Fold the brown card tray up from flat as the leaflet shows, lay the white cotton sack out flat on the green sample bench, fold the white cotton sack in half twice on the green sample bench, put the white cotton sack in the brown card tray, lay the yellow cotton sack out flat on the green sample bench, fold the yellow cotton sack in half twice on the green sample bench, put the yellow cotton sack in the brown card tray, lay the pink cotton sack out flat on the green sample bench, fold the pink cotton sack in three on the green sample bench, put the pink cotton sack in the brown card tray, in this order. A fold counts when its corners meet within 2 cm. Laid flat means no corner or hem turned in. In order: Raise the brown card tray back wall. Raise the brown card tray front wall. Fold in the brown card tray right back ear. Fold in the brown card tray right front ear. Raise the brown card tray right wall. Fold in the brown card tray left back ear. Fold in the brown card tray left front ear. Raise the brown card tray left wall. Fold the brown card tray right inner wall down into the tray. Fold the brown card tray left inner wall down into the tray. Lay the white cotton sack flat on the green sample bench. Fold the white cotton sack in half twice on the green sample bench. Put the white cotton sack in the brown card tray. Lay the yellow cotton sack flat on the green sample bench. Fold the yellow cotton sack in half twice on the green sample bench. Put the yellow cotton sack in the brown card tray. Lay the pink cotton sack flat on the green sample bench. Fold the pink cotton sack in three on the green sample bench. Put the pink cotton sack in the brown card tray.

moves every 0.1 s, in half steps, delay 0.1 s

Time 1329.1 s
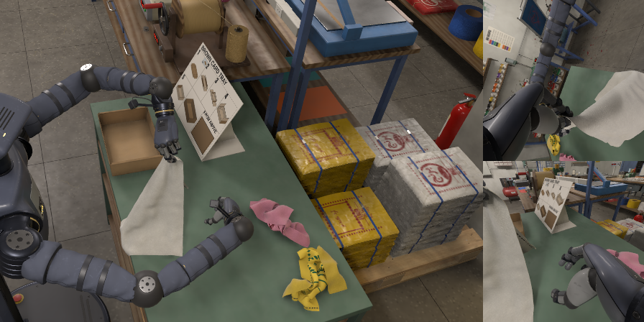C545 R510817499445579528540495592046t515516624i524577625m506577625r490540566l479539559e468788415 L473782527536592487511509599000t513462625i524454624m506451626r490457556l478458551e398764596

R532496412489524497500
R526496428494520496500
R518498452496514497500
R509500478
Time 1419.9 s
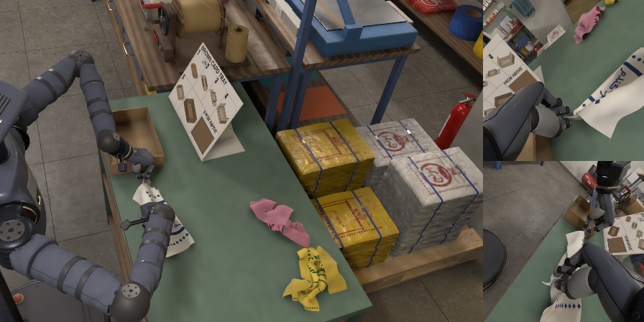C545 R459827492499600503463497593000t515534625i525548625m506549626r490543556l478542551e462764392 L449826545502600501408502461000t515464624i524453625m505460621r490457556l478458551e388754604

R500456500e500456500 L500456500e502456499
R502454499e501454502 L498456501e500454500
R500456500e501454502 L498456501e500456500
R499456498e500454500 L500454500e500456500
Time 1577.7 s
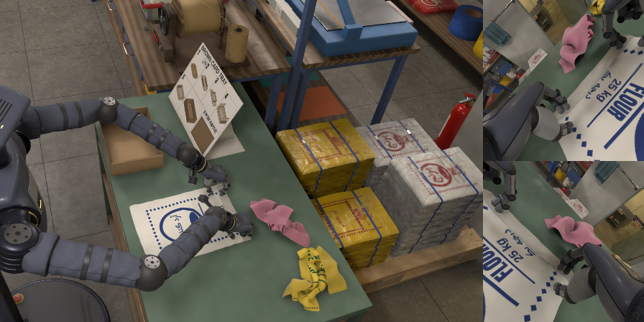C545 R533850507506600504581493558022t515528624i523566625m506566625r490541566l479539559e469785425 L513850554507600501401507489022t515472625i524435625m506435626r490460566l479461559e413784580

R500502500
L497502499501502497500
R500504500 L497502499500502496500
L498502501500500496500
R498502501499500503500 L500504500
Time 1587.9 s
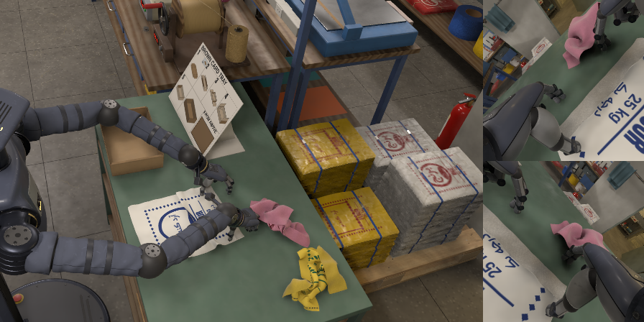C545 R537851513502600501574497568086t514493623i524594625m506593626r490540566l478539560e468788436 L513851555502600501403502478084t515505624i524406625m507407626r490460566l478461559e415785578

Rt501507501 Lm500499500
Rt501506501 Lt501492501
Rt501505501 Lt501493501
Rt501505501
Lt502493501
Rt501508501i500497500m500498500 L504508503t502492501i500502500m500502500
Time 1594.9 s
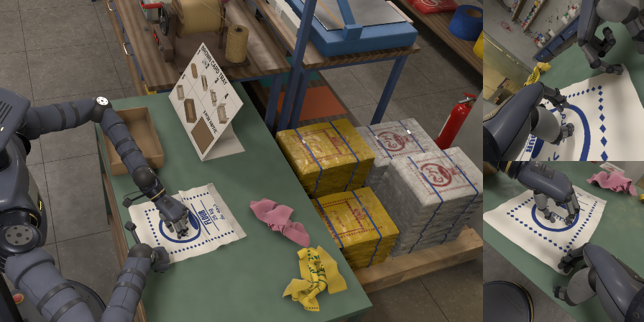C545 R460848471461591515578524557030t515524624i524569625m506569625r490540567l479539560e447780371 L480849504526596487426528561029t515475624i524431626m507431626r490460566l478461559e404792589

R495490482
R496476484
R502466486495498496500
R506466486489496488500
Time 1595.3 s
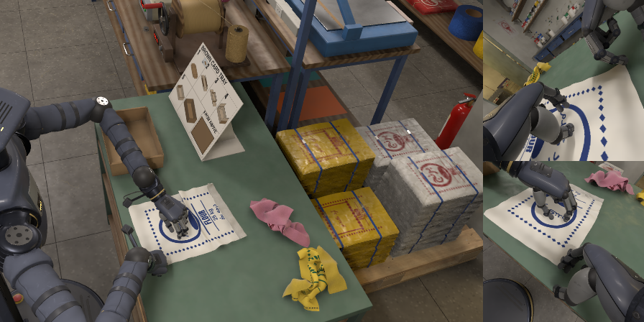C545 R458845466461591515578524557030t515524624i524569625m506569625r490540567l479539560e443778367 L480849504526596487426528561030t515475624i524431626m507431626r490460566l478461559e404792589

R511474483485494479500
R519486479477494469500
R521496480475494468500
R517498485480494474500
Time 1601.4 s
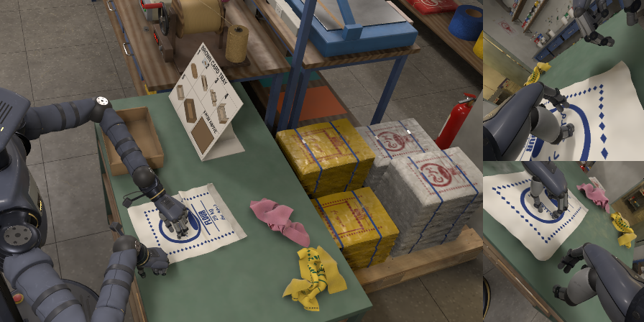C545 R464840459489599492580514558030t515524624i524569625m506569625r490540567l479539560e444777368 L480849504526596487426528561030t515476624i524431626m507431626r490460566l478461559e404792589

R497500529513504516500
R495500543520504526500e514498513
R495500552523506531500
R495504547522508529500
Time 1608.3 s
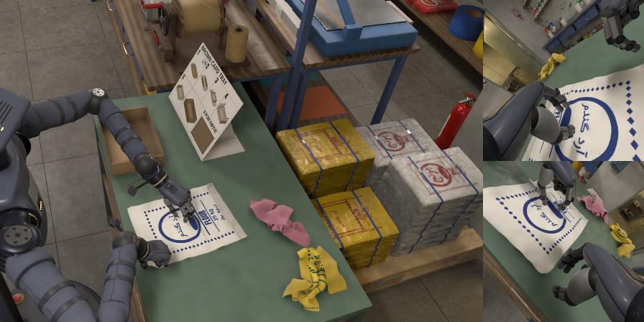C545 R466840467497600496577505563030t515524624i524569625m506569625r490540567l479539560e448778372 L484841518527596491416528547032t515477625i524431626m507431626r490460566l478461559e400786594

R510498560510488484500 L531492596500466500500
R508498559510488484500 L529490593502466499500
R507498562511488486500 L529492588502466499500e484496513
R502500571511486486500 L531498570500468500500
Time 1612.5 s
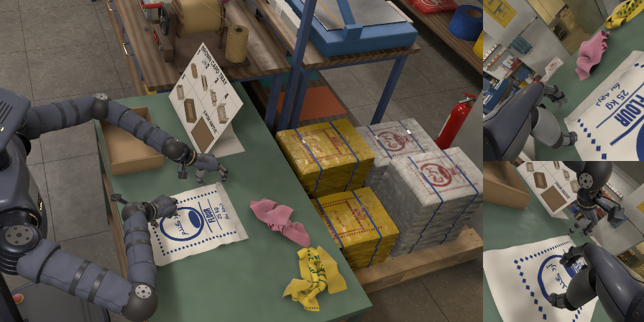C545 R470837509514598516557479579058t515509624i524582625m506582625r490540567l479539560e465787405 L507837556520598507404521484057t515490624i524418626m507418626r490460566l478461559e405788589

R542472420489526514500 L438474527492500515500
R542474429489524514500 L431474515493500517500
R543476440489520514500 L427476501493502517500
R544480450489518514500 L421480486494502519500
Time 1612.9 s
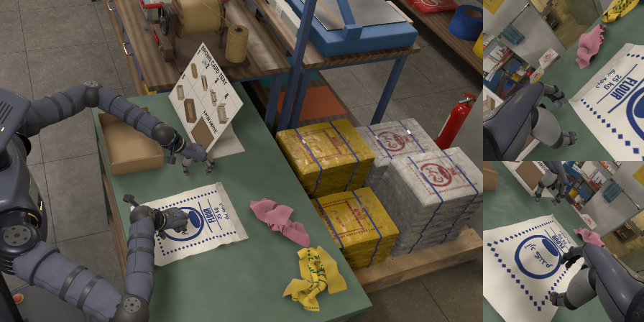C545 R479831492506600507573491568056t515511624i524582625m506582625r490540567l479539560e462780392 L492831560509600502402510484056t515489624i524418626m507418626r490460566l478461559e396783598

R546482458489516514500e495472487 L417482473496500518500e471478522
R544480464489514514500 L414482468496500518500e473480518
R543480465490514512500 L415482469495500516500e472480519
R535484471494512510500 L429486476496500513500e480488513
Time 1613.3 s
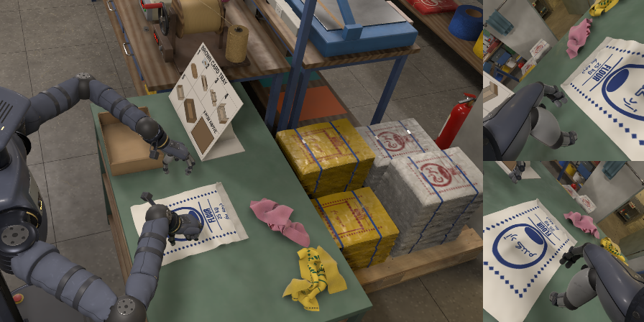C545 R488827483495600499580505559056t515511624i524582625m506582625r490540567l479539560e460774388 L474827555497600498401497484056t515489624i524418626m507418626r490460566l478461559e389779603

R526490480495508507500 L448490482497500511500e488492506
R515494490497504504500 L474496489497500508500
R505500497498502501500 L492500497
hold
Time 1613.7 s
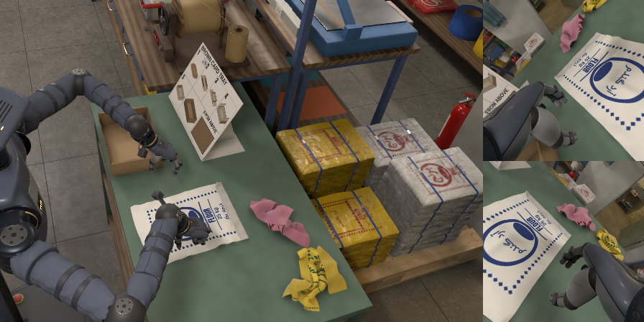C545 R492825479490599497583510555056t515511624i524582625m506582625r490540567l479539560e460772388 L464825552491600496402491484056t515489624i524418626m507418626r490460566l478461559e385777606

hold
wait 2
R498498501
R497498499
hold
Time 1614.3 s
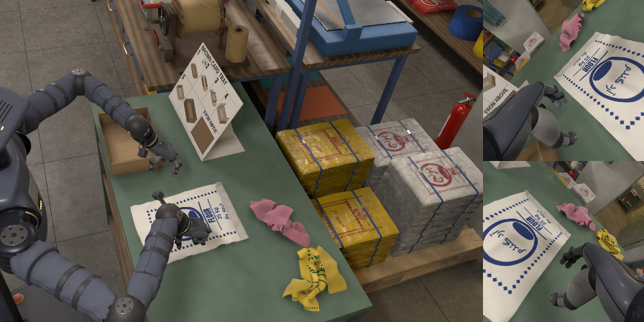C545 R492825479490599496583510555056t515511624i524582625m506582625r490540567l479539560e460772388 L464825552491599496402490484056t515489624i524418626m507418626r490460566l478461559e385777606

hold
hold
R509514513501502497500 L513514495501496497500
R520532526503504496500 L529530492502492495500
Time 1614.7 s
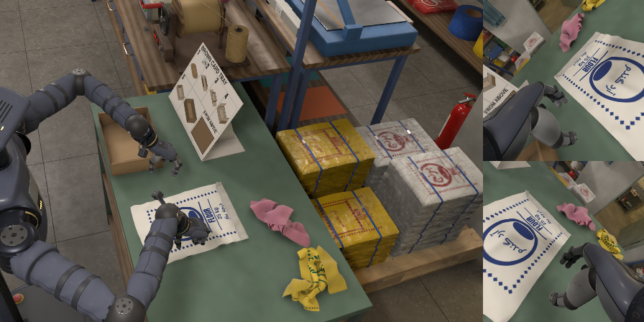C545 R492825479491599496583510554056t515511624i524582625m506582625r490540567l479539560e460772388 L465826552491600496402491484056t515489624i524418626m507418626r490460566l478461559e385777606

R534550541504506494500 L547548487505488493500
R545562549503508492500 L560558485506484490500
R545566553503510489500 L563564483506482490500
R541564549503510489500 L557562484503482489500
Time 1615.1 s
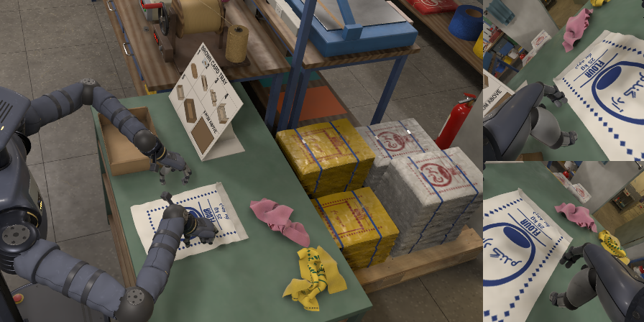C545 R501836488495600499586505550056t515511624i524582625m506582625r490540567l479539560e464777396 L476837549497600499404497474056t515489624i524418626m507418626r490460566l478461559e393782600

R526556534503506492500 L537556488503488492500
R513548516e505520522 L520548494502494495500e514520484
R503536505501502497500 L506534499
R501522502 L502520499
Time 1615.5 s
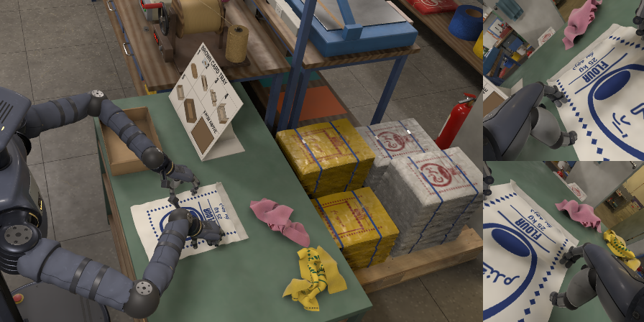C545 R506848495499600500588501547056t515511624i524582625m506582625r490540567l479539560e466784405 L483848547501600500406501466056t515489624i524418626m507418626r490460566l478461559e399789594

R500510500 L500512500
hold
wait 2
R499502498
R500506500 L498504501
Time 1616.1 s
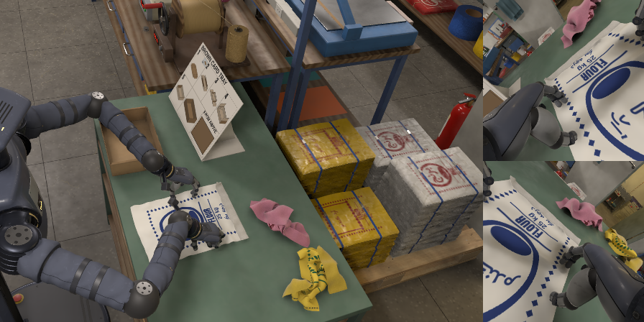C545 R506850495500600500589500547056t515511624i524582625m506582625r490540567l479539560e466785406 L483850547502600500406502466056t515489624i524418626m507418626r490460566l478461559e400790593

R500508500 L500508500
R500508500 L500508500
R500510500m500501500 L500508500
hold
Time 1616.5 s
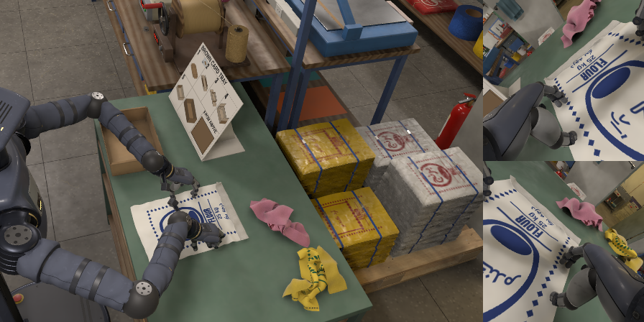C545 R506851495500600500589500546056t515511624i524582625m506582625r490540567l479539560e466785406 L483851547502600500406502466056t515489624i524418626m507418626r490460566l478461559e400791593

Lt500499500m500499499
hold
L500508500
Rt500505500i500495500m500496500 Lt501495500i500505500m500505500
L501510502m500504501
Ri500495500m500496500 Li500505500m500504501
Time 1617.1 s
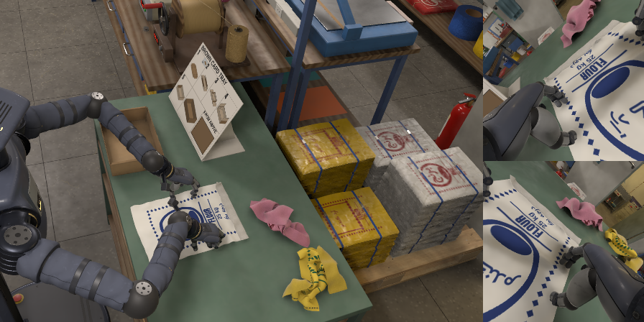C545 R506851495500600500589500546053t515512624i524580625m506580625r490540567l479539560e466785406 L483851547501600500406501466053t515488624i524420626m507420625r490460566l478461559e400791593

R500508500t500505500i500495500m500496500 Lt500495500i500506500m500505500
Ri500495500m500496500 Lt500495500m500505500
Rt500504500i500495500m500496500 Li500506500m500505500
R502510499t501504500i500495500m500496500 Lt501495500i500506500m500505500
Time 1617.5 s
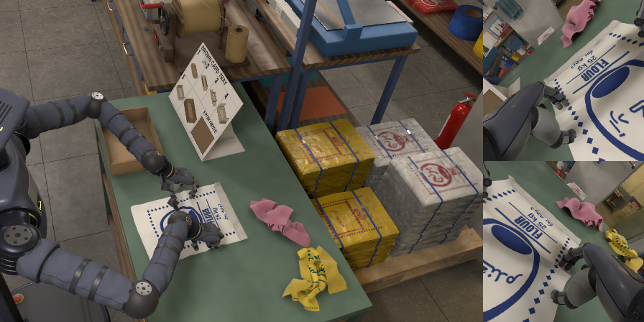C545 R506851495500600500589500546044t514515624i524574625m506575625r490540567l479539560e466785406 L483851547502600500406501466044t514485624i524427626m507425625r490460566l478461559e400791593

Rt501505500i500495500m500496500 L501512502i500506500m500505500
Ri500495500m500496500 Lt501496500i500506500m500505500
Rt500505500i500495500m500496500 Lt500495500i500506500m500505500
Ri500495500m500496500 L501510502i500506500m500505500
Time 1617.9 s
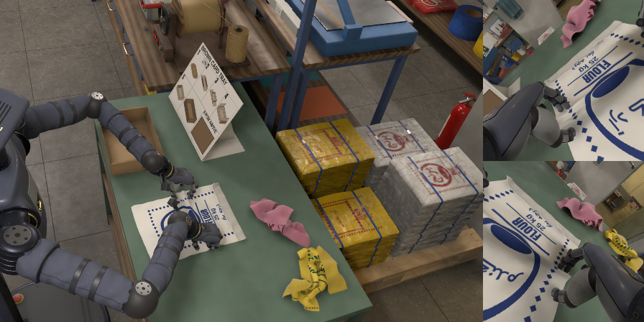C545 R506851495500600500589500547036t515519624i524568625m506570625r490540567l479539560e466786406 L483851547502600500406502466035t515483624i524434626m507431625r490460566l478461559e400791593

R502512499t500505500i500495500m500496500 Lt500495500i500506499m500505500
Ri500495500m500496500 L501512502t501495500i500506499m500505500
Rt500505500i500495500m500496500 Li500506500m500505500
R502510499t500505500i500495500m500496501 Lt501495500m500505500
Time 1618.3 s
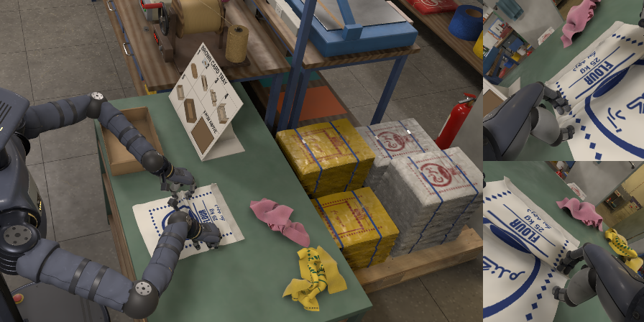C545 R506851495500600500589500547027t515522624i524562625m506565625r490540567l479539560e466786406 L483851547502600500406502466024t514478624i524441625m507438625r490460566l478461559e400791593

Rt500505500i500495500m500496500 Li500505500m500505500
Rt500505500i500495500m500496500 Lt500495501i500506500m500505500
Rt501505500i500495500m500495500 L501510502i500506500m500505500
R500510500t501505500i500495500 Lt500495500i499506499m500505500
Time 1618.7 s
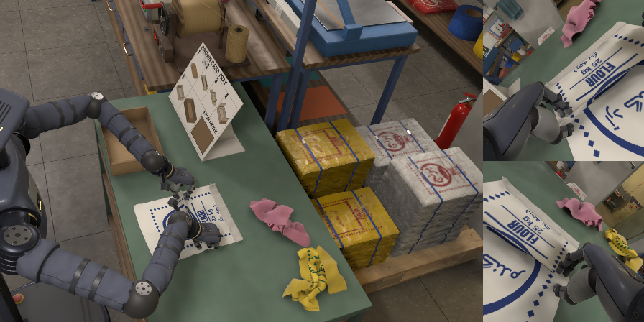C545 R506851495500600500589500547016t514527624i524556625m506560625r490540567l479539560e466786406 L483851547502600500406502467013t514474624i524447626m507444625r490460566l478461559e400791593

Rt500505500i500495500m500496500 Lt501493500i499505498m500505500
Rt500505500i500495500m500495500 Lt501493500m500505500
Rt500505500i500495499m500495500 Lt501496500m500505500
Rt500506500i500495499m500495500 Lt501495499i499502500m499502499
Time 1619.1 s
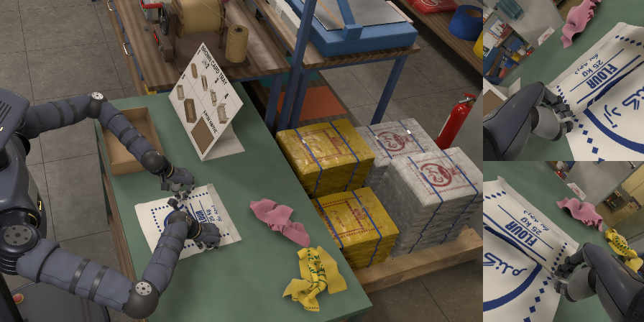C545 R505851495500600500589500546006t515531624i524550626m506554625r490540567l479539560e466786406 L483851547502600500406502467005t515470625i524451625m507449626r490460566l478461559e400791593

Rt500506500m500495500 Lt501489497i498505498m499504497r500500498l501500498
Rt500501500m500495500 Lt501486496i498506498m499506497r500500497
Rt501505499i499498499m500498499r500500499 Lt502485496i498507498m499507497l501500497
Rt502514496i498495498m500495497r500500498l500500499 L501510502t503479493i497509496m499509495r500500497
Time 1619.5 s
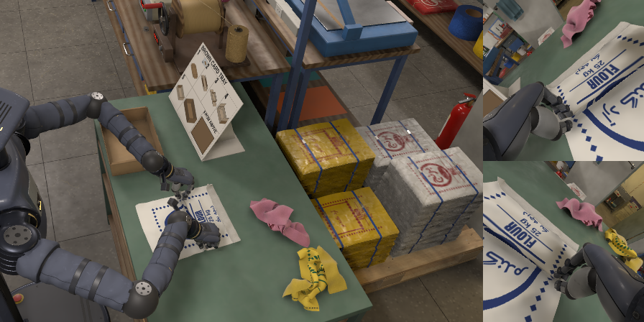C545 R506851495500600500589500547001t514532625i524547625m506550626r490540567l479539560e466785406 L483851547502600500406502467002t514468624i524452625m506451625r490460564l479461558e400791593

R502510499t503522493i497492497m499492495r500500497l500500497 Lt503476491i496511495m499511493r500500497l500500498
R502506499t503526490i496490495m499489494r500500497 L501506502t504475491r500500497l500500498
R502498499r500500497l501500497 L501498502m499511494r500500497l500499498
R502476499r500500497 L501476502l501499498
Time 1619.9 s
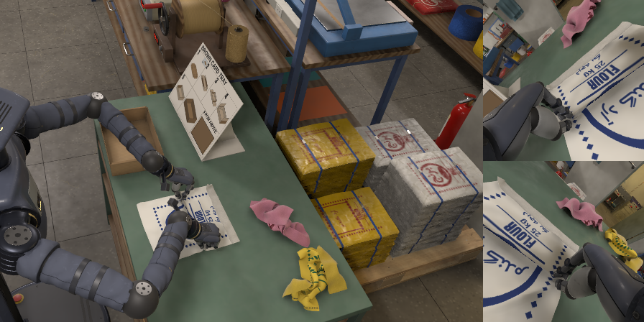C545 R506851495500600500589500546000t514535624i525547625m507550625r490540564l479539557e466785406 L483851547502600500406502467000t513467624i523455624m505451625r490460561l479461555e400791593

R502450499t503525490r500500497l501501498 L501452502r500499497l500499498
R500444500r500500497l500500498 L500446500i497511495m496512493l500499498
R497456499l500500498 L497456499
R500476500r500501497l500500498 L499476498t503475491m496513493r499499499l500499499
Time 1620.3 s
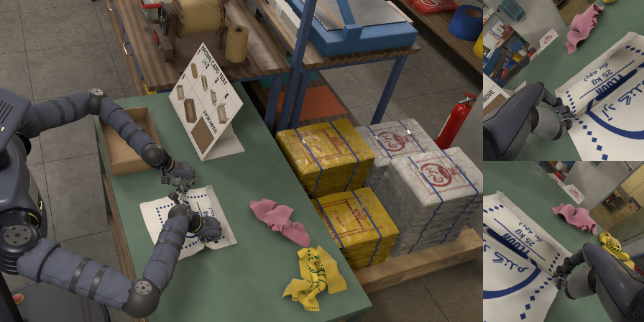C545 R506841495500600500589500546000t514536624i526547625m509550625r490540560l479539554e466782405 L483842547502600500406502466000t515467624i525454624m508451626r490459557l479459552e400788594

Rl500501498 Li495509496l500499499
Lr500499499
Rr499501499l500501499 L500500500r500499499
Rl500501499
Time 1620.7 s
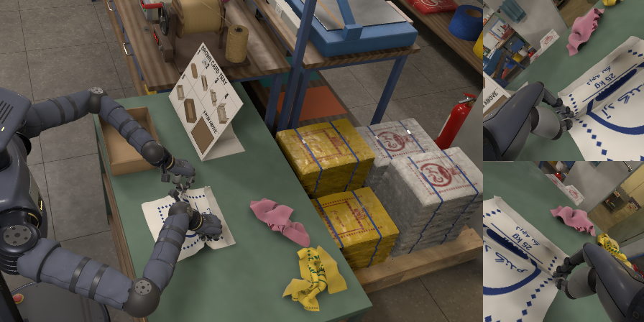C545 R506839495500600500589500546000t514536624i526547625m509550625r490541557l479540552e466781404 L483840547502600500406502466000t515467624i525455624m508450626r490458556l478458551e400786594

Rr500501499 Lr500499499
Rr500501499l500501499
hold
Rr500501499
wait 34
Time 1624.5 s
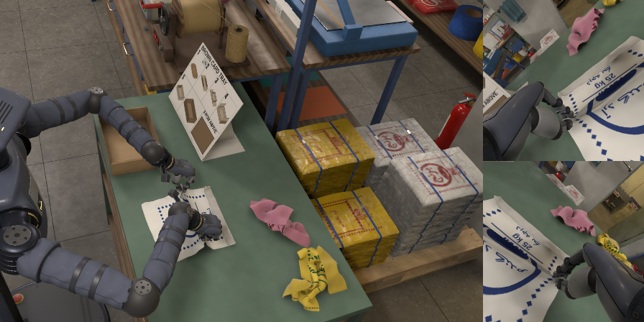C545 R506840495500600500589500546000t514536624i526547625m508550625r490543556l478542551e466781404 L483840547502600500406502466000t515467624i525455624m508450626r490457556l478458551e400786594

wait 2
R487480497499500503500 L490478498499502503500
R477454494 L479454497500504504500e493470513
R463426490497498504500e499458485 L467428492498504505500e492454515
R453410488496498506500e498452483 L457410490497504508500
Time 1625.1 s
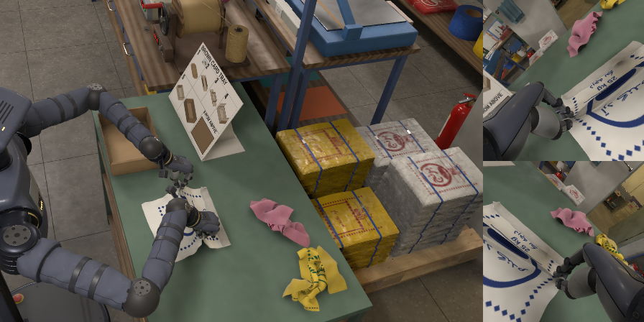C545 R503833494498600500588502547000t514536624i526547625m508550625r490543556l478542551e466779403 L480833546500600500405500468000t515467625i525455624m508451626r490457556l478458551e399783595

R445404485497498508500e498454483 L449404488497506511500
R439408486496498509500 L443410489497508511500
R434414484496498509500 L437416487497508511500
R427420484495498512500 L433420487495508512500
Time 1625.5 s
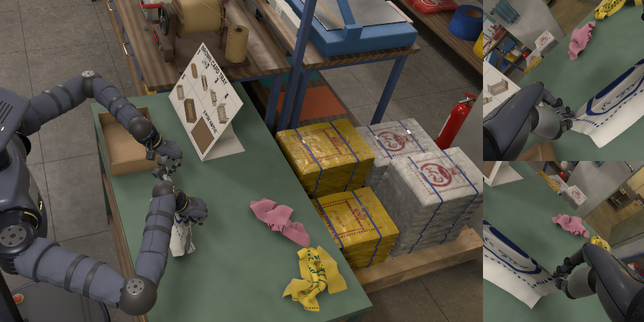C545 R492815491494600498588506548000t514536624i526547625m508550625r490543556l478542551e465769400 L470816544494600498404494472000t515467625i525455624m508451626r490457556l478458551e396773599

R421428482496498513500e493456490 L428428483493508513500
R417440477495498516500 L421440477494506514500
R410460469494498519500 L411460471493506517500
R403480464493496522500 L403480464490506521500
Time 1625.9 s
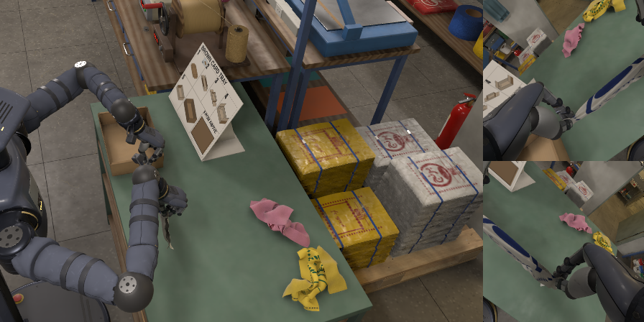C545 R472799486484599494586517549000t514536624i526547625m508550625r490543556l478542551e464760397 L452799539484599494404483478000t515467625i525455624m508451626r490457556l478458551e391766602

R400490461491496522500 L401492461490504525500e489486505
R400496459490496525500 L401496461491502527500
R400504459489496531500 L401502461488502529500
R404510461487498531500e495494489 L404510461487500531500
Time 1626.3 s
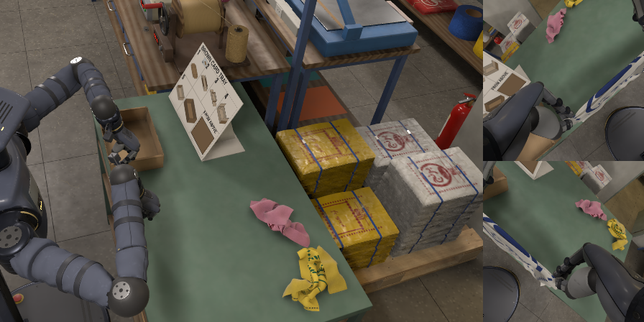C545 R450797478468594488580534549000t514536624i526547625m508550625r490543556l478542551e462758393 L429797531468594488408466482000t515467625i525455624m508451626r490457556l478458551e389763604

R422510470489500526500 L422512470489500528500
R444508479492500520500 L443508477492500520500
R469504489496500513500 L469504489495500512500
L491502496
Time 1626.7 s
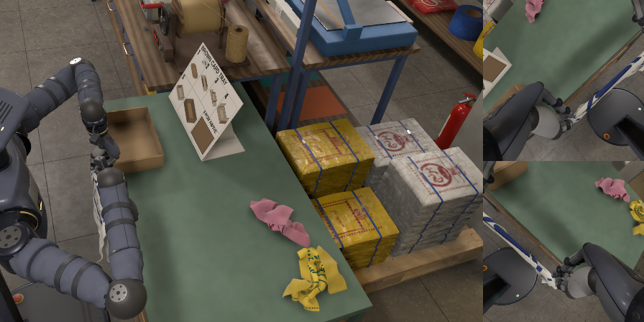C545 R434799472453586482573550547000t514536624i526547625m508550625r490543556l478542551e461758392 L414799525453586482415450485000t515467625i525455624m508451626r490457556l478458551e388764604

hold
hold
hold
hold
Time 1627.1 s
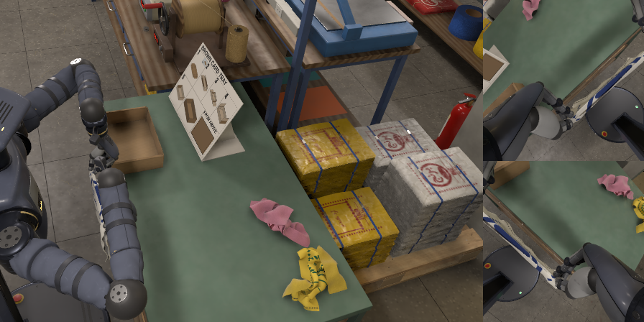C545 R434799472452585481572551546000t514536624i526547625m508550625r490543556l478542551e461758392 L413799525452586481415449485000t515467625i525455624m508451626r490457556l478458551e388764604

hold
hold
hold
hold
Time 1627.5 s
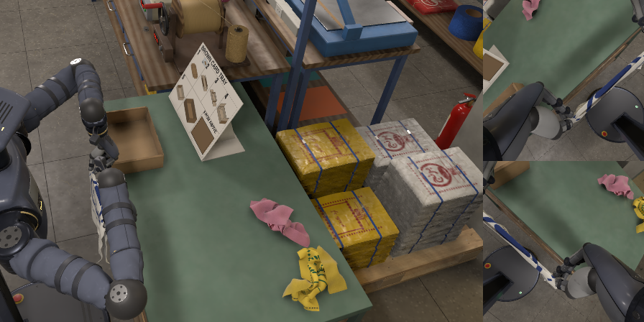C545 R434799472451585481572551546000t514536624i526547624m508550625r490543556l478542551e461758392 L413799525452585481415449486000t515467625i525455624m508451626r490457556l478458551e388764604

hold
hold
hold
hold
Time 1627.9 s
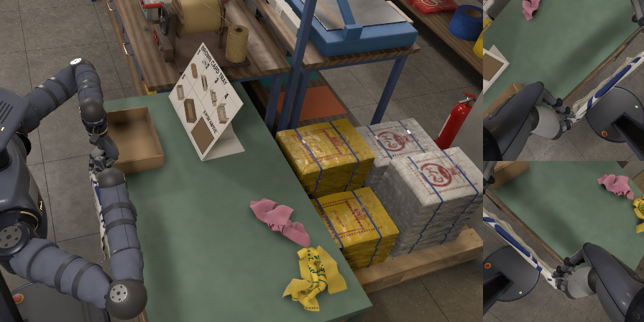C545 R434799472451585481572551546000t514536624i526547624m508550625r490543556l478542551e461758392 L413799525452585481415449486000t515467625i525455624m508451626r490457556l478458551e388764604

hold
hold
hold
hold
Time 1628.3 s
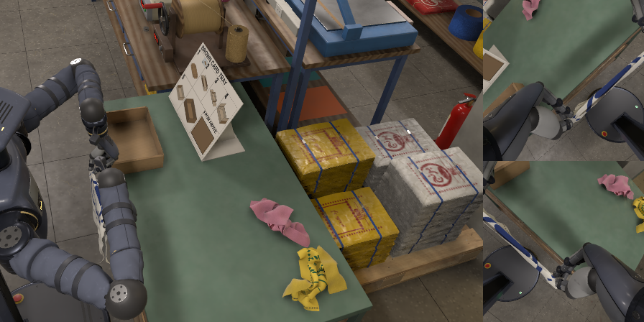C545 R434799472452585481572551546000t514536624i526547624m508550625r490543556l478542551e461758392 L413799525452585481415449486000t515467625i525455624m508451626r490457556l478458551e388764604

hold
hold
hold
hold
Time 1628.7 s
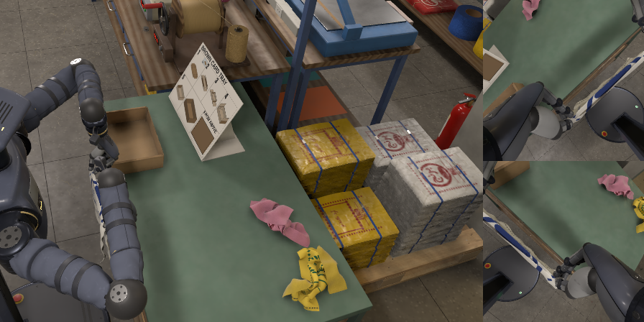C545 R434799472452585481572551546000t514536624i526547624m508550625r490543556l478542551e461758392 L413799525452585481415449486000t515467625i525455624m508451626r490457556l478458551e388764604

hold
hold
hold
hold
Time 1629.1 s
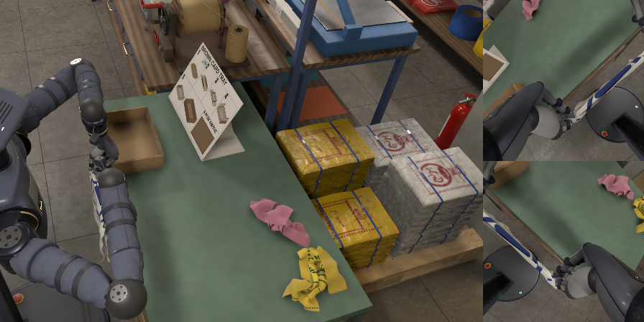C545 R434799472452585481572551546000t514536624i526547624m508550625r490543556l478542551e461758392 L413799525452585481415449486000t515467625i525455624m508451626r490457556l478458551e388764604

hold
hold
hold
hold
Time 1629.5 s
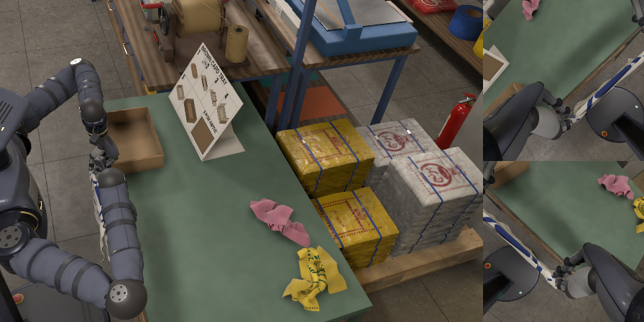C545 R434799472452585481572551546000t514536624i526547624m508550625r490543556l478542551e461758392 L413799525452585481415449486000t515467625i525455624m508451626r490457556l478458551e388764604

hold
hold
hold
hold
hold
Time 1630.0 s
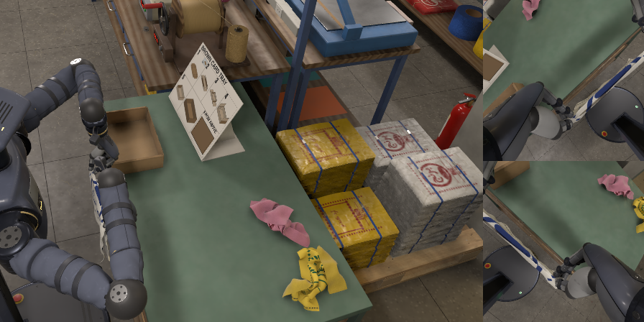C545 R434799472452585481572551546000t514536624i526547624m508550625r490543556l478542551e461758392 L413799525452585481415449486000t515467625i525455624m508451626r490457556l478458551e388764604

hold
hold
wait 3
R497510499496500506500 L497510499497500508500
R497520499494500514500 L495520498495500516500
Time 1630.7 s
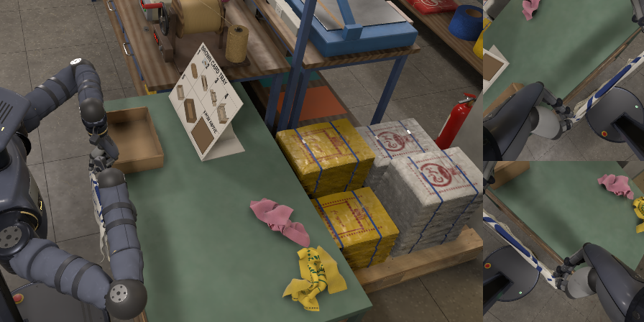C545 R434799472452585481572551546000t514536624i526547624m508550625r490543556l478542551e461758392 L413799525452585481415449486000t515467625i525455624m508451626r490457556l478458551e388764604

R497532499490500525500 L495532498490500525500
R495538498489500531500 L497538499488500529500
R495534498489500528500 L497534499489500526500
R495524498492500520500 L495524498492500520500
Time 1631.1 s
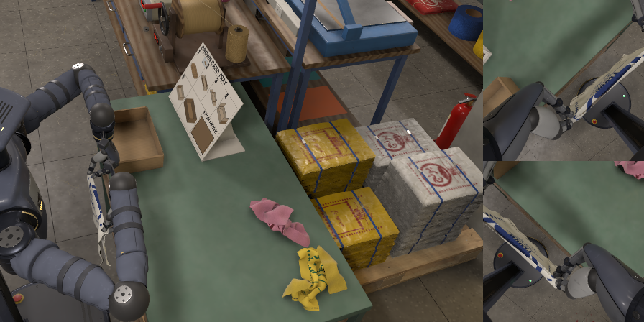C545 R432805471438575476563565543000t514536624i526547624m508550625r490543556l478542551e462763393 L412805524438575476425435489000t515467625i525455624m508451626r490457556l478458551e388770604

R496512497 L495512498
R499504498499500503500 L497504499499500503500
hold
R500500500
